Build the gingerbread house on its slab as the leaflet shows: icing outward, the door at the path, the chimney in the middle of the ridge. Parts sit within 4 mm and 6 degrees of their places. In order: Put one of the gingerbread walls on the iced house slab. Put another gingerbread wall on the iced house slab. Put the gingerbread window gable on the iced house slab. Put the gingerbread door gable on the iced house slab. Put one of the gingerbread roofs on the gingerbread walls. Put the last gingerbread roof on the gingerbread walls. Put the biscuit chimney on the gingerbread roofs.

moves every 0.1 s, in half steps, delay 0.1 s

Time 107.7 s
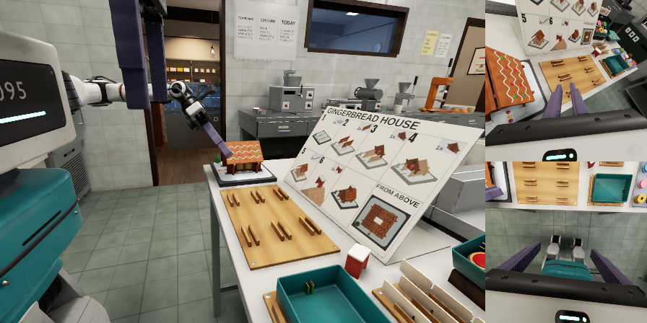C520 R466512332500600502516502401128e478469261 L490559407561566456487453413020e373515447

L544502435511516500500
L547500434511514500517
L550500431513514500500
L551502429513516500506e598476495
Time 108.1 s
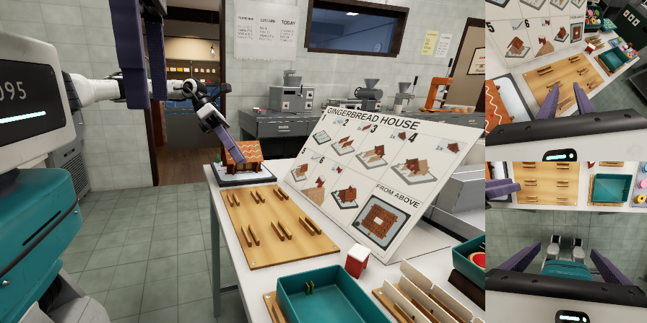C520 R466512332500600502516502401128e478469261 L501559392555571455477461411037e390511450

L551502429513516500500e598472488
L552502432513516500506
L552504432511516500500
L556504433511516500505
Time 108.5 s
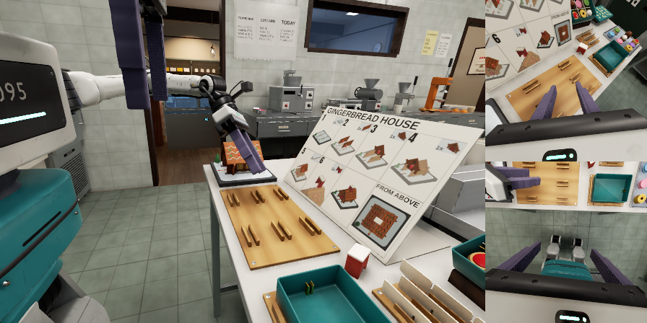C520 R466512332500600502516502401128e477469261 L512560377548575456466470411049e413506447

L556506433513516500500
L554508432513516498506
L553508434511514498500e580482448
L554508439511514500506
